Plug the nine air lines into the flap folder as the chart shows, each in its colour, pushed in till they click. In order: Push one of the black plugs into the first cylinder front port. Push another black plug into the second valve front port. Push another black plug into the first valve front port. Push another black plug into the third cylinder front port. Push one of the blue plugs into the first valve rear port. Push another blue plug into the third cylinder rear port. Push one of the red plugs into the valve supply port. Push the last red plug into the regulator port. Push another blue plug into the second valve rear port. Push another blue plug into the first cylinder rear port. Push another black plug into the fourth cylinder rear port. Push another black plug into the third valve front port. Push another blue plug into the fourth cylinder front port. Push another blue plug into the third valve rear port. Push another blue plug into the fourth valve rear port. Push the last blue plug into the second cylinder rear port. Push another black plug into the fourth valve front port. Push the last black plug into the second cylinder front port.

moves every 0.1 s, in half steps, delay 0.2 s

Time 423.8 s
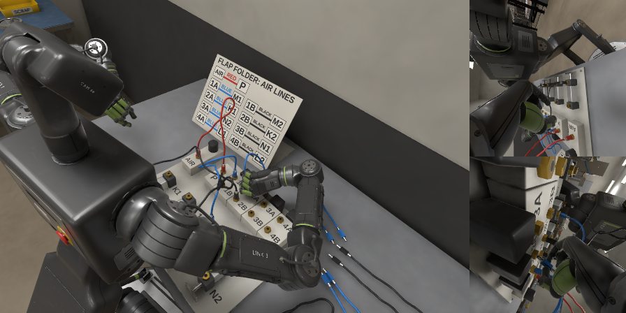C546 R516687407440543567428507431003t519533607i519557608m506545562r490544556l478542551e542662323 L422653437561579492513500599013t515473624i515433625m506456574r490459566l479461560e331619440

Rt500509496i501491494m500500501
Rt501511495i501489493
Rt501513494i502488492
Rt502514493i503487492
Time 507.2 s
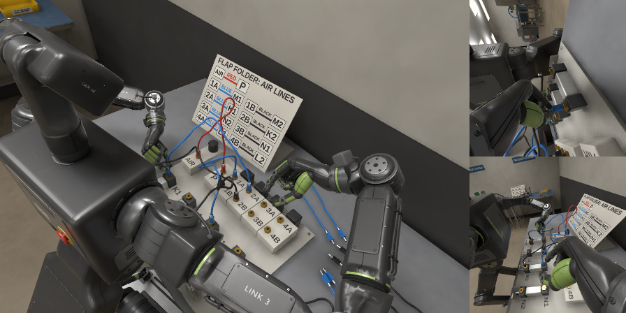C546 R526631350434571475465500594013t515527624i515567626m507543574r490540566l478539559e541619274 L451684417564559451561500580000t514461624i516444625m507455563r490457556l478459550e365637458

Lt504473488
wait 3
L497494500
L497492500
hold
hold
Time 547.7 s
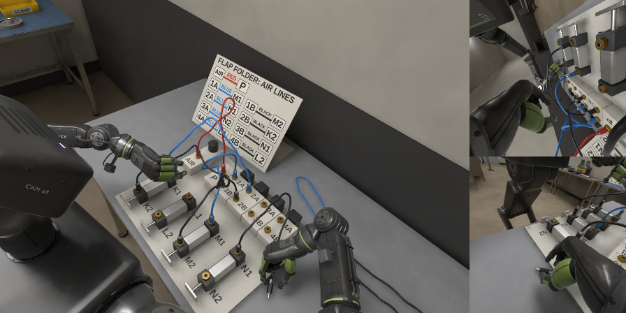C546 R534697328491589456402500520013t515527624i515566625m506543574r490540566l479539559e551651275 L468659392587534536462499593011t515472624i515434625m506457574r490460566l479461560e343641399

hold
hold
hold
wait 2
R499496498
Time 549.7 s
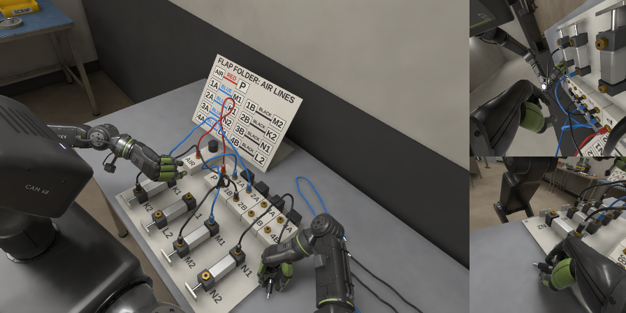C546 R534704329491590457402500522013t515527624i515566625m506543574r490540566l479539559e550653276 L468659392587534536462499593011t515472624i515434625m506457574r490460566l479461560e343641399

Rt500503500i500496500
Ri500496500
Rt500503500i500496500
Rt499503500i500496500
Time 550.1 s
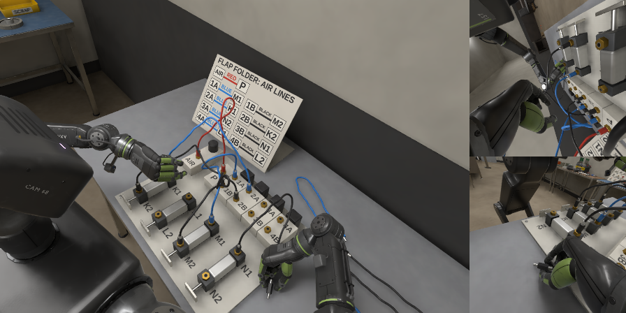C546 R534704329491590457402500522007t515530624i516562625m506543574r490540566l479539559e550653276 L468659392587534536462499593011t515472624i515434625m506457574r490460566l479461560e343641399

Ri500496500
Rt500504499i501495498
Rt502516495i503484493m500500498r500500498l500501498
Rt503527489i505474487m500500497r500500497l500500497
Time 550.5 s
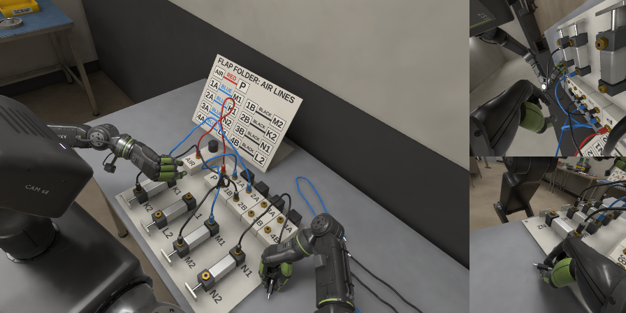C546 R534704329491590457402500522004t515532624i516559626m506543574r490540566l479539559e550653276 L468659392587534536462499593011t515472624i515434625m506457574r490460566l479461560e343641399

Rt504531486i506471485m500500497l501500497
Rm500500497r500500497l501500498
Rm500500497r500500497l501501498
Ri506471485m500500497l500500498
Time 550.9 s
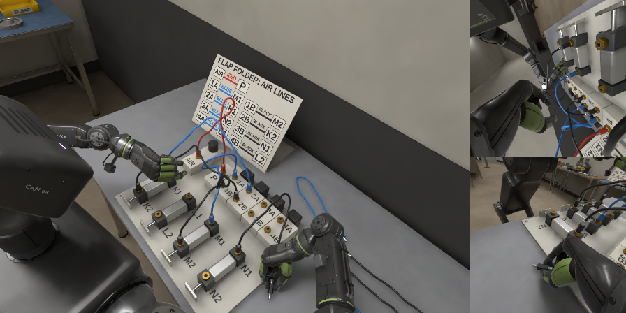C546 R534704329491590457402500522001t515534624i516556624m506543571r490540563l479539557e550653276 L468659392587534536462499593011t515472624i515434625m506457574r490460566l479461560e343641399

Rm500500497r500500497l500500498
R499494498
R499486498t504530486m500500497r500501497l500501498
R499466498e507482496
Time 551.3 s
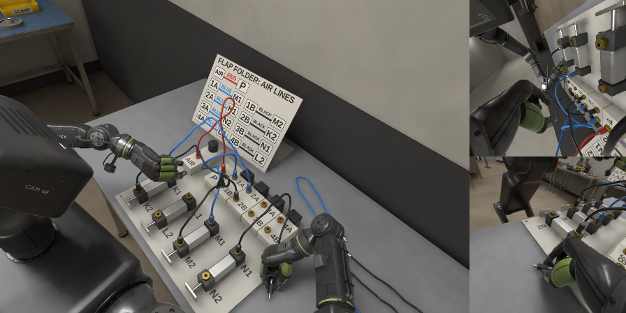C546 R534704329491590457402500522000t515534624i516556625m506544568r491540560l479539554e550653276 L468659392587534536462499593011t515472624i515434625m506457574r490460566l479461560e343641399

R499446498i506470484m500500497l500501498
R497448497r499501498
R497474497
R500492497m500501498r499501499l500501499
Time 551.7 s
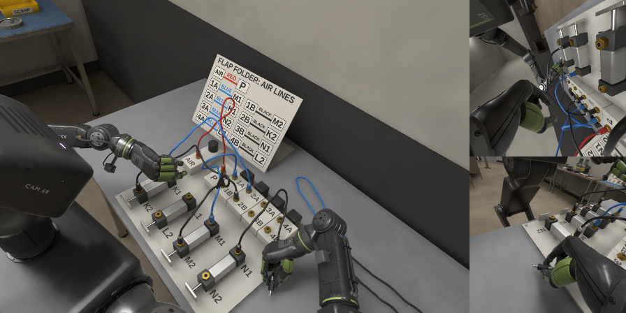C546 R534697329491590457402501522000t514535624i516556625m506544565r491541558l479540552e551650276 L468659392587534536462499593011t515472624i515434625m506457574r490460566l479461560e343641399

hold
R500498500
hold
hold
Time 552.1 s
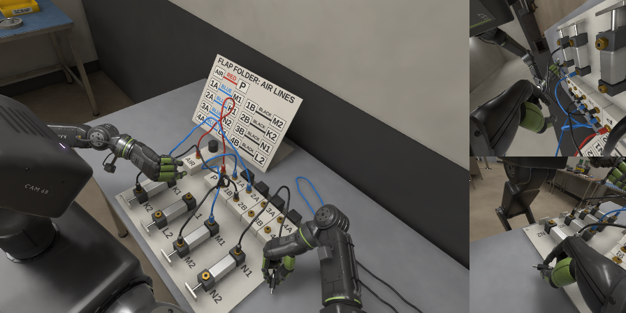C546 R534694329491590457402500522001t514535624i516556625m506545563r490542556l478541551e552649275 L468659392587534536462499593011t515472624i515434625m506457574r490460566l479461560e343641399

hold
R497500500
hold
R499498498
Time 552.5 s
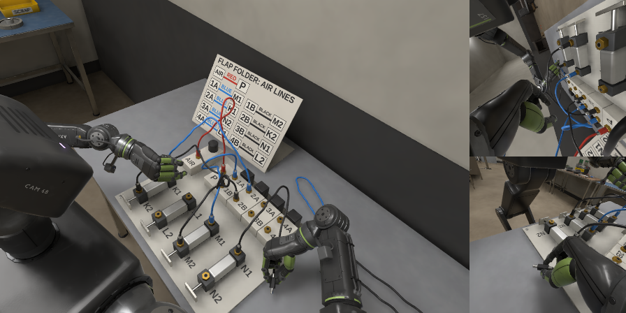C546 R534694329491590457402500522001t514535624i516556625m506545562r490542556l478542551e552649275 L468659392587534536462499593011t515472624i515434625m506457574r490460566l479461560e343641399

hold
hold
R501476510514498501500
R501456520528494502500
R500450524534494503500
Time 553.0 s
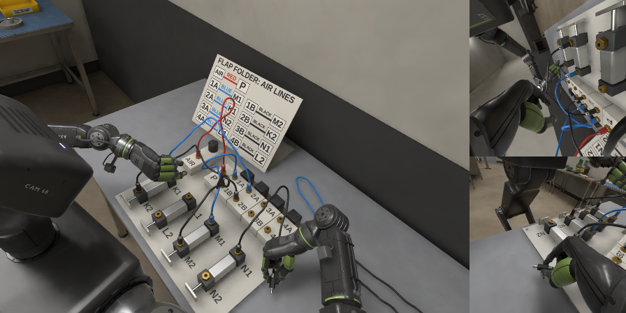C546 R534693330491590458402500522001t514535624i516556625m506545562r490542556l478542551e552649275 L468659392587534536462499593011t515472624i515434625m506457574r490460566l479461560e343641399

R498454525534494503500
R498454528534494503500
R498456531534494500500
R499460535534494500500
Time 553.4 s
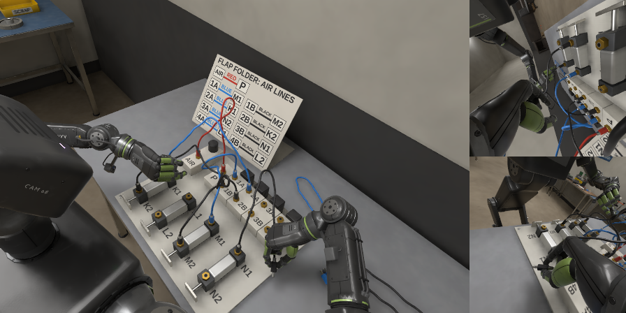C546 R534683336490598481402493516001t513535623i517556625m506545562r490542556l478542551e553647273 L468659392587534536462499593011t515472624i515434625m506457574r490460566l479461560e343641399

R497462539534494500500
R494466542534494500500
R492470543536494498500
R491476545534496497500
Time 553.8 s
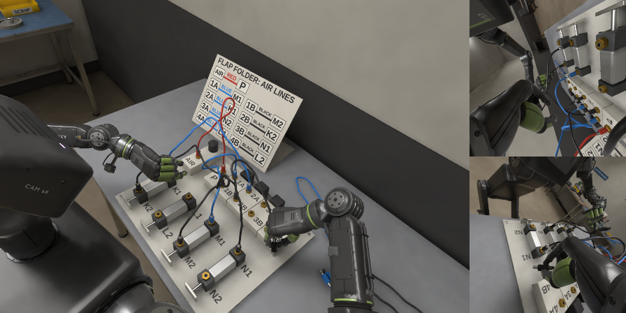C546 R533675346491599506401490510001t512535623i517556625m506545562r490542556l478542551e553646273 L468659392587534536462499593011t515472624i515434625m506457574r490460566l479461560e343641399

R488482547534496497500e498502507
R485490547534496497500
R485498544534496494500
R484506543534496494500
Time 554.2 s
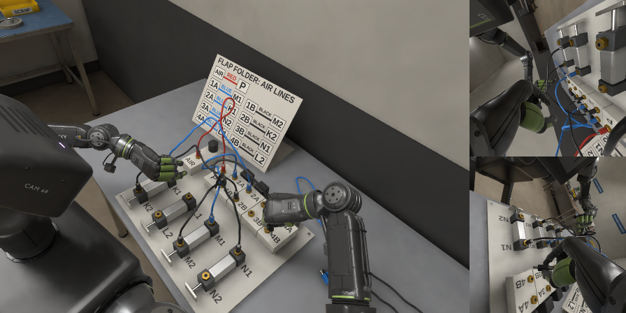C546 R531670359492594534400491503001t512535623i517556625m506545562r490542556l478542551e552647275 L468659392587534536462499593011t515472624i515434625m506457574r490460566l479461560e343640399

R481514543534496494500
R479522539534496494500
R476528536534496494500
R478528532532498494500
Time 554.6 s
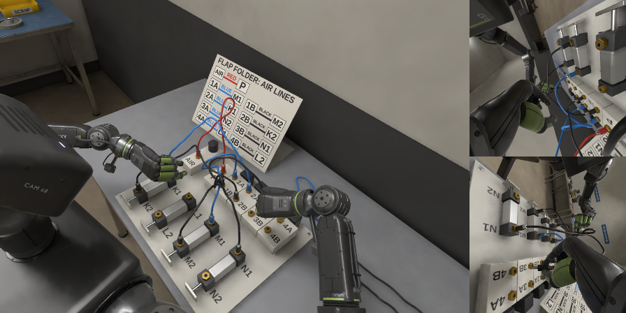C546 R528673368495584554400495498001t512535623i517556625m506545562r490542556l478542551e551651275 L468659392587534536462499593011t515472624i515434625m506457574r490460566l479461560e343641399

R479526528525498495500
R484520521513500497500
R489516515504500499500
R491512511
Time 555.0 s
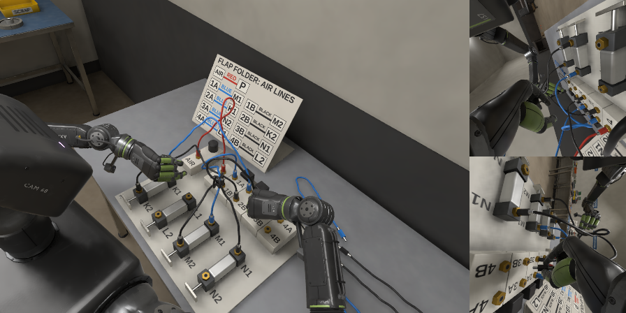C546 R524678376497571570400499496001t512535623i517556625m506545562r490542556l478542551e547658274 L468659392587534536462499593011t515472624i515434625m506457574r490460566l479461560e343641399

R491512508
hold
R497500500
hold
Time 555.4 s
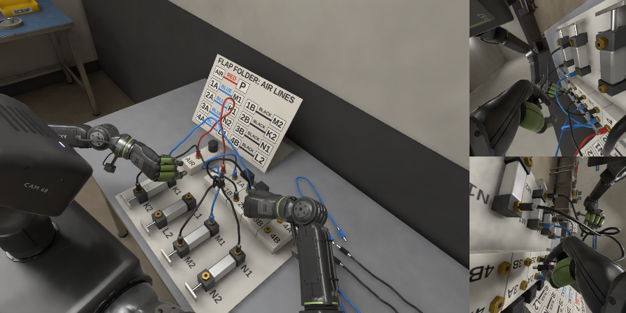C546 R522682379497571570400500496001t512535623i517556625m506545562r490542556l478542551e546660276 L468659392587534536462499593011t515472624i515434625m506457574r490460566l479461560e343640399

hold
hold
hold
R500496497
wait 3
R499502496499500508500
R500506494498500520500
R500506494495500525500
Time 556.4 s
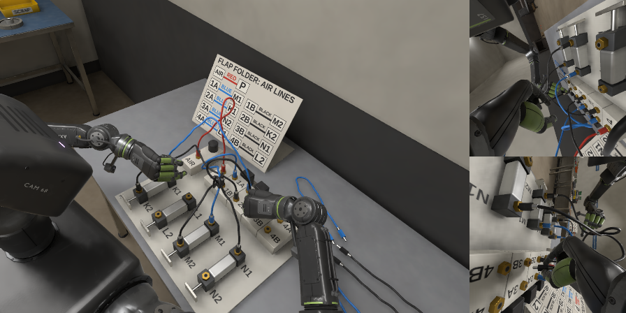C546 R522681379496571570400499496001t512535623i517556625m506545562r490542556l478542551e546660276 L468659392587534536462499593011t515472624i515434625m506457574r490460566l479461560e343640399

R499504496495500522500
R500502497499500514500
hold
hold
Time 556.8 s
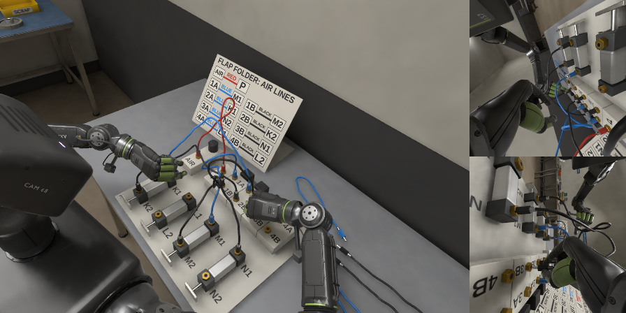C546 R522683378485571569402482496001t512535623i517556625m506545562r490542556l478542551e544663276 L468659392587534536462499593011t515472624i515434625m506457574r490460566l479461560e343641399

hold
hold
R499498498
hold
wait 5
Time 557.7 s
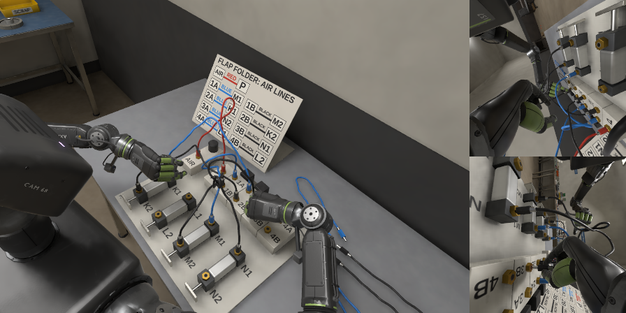C546 R521683378484571569402481496001t512535623i517556625m506545562r490542556l478542551e544663276 L468659392587534536462499593011t515472624i515434625m506457574r490460566l479461560e343640399

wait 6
R497500500
R497504500
R497502500
hold
R499500498
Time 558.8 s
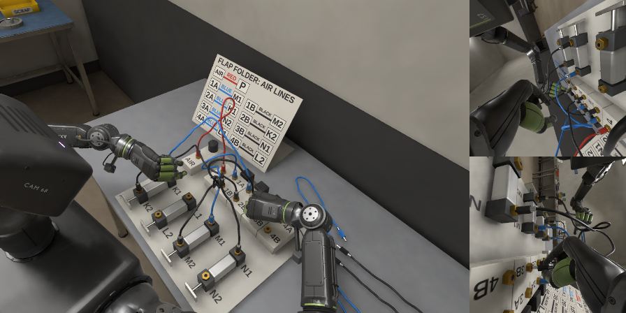C546 R521684378484571569402481496000t511535623i517556625m506545562r490542556l478542551e544663276 L468659392587534536462499593011t515472624i515434625m506457574r490460566l479461560e343640399

R499504498
R499506498
R500506497
R500506497
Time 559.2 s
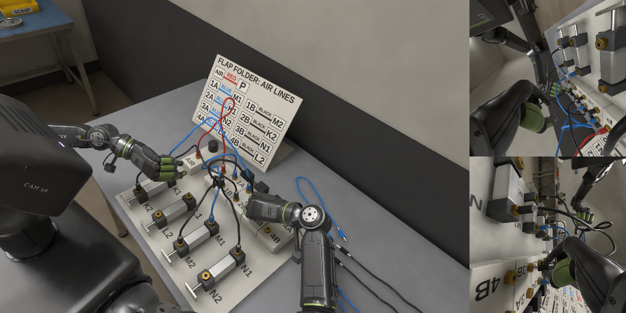C546 R521684378484571569402481496000t511535623i517556625m506545562r490542556l478542551e544664277 L468659392587534536462499593011t515472624i515434625m506457574r490460566l479461560e343640399

R500506497
R499506498
hold
hold
